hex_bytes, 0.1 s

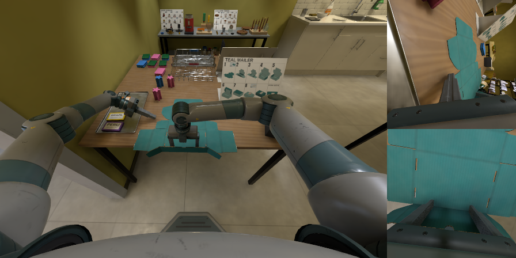R -45 601 363, 0 100 0, 100 0 -2, 112. L -257 596 597, 82 57 1, 57 -82 0, 0. Base. Head 0 50. Camera 1400, 0 77 64, 100 0 0

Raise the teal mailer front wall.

7D77FF802800800800203800800800800800800FFF800800800800800
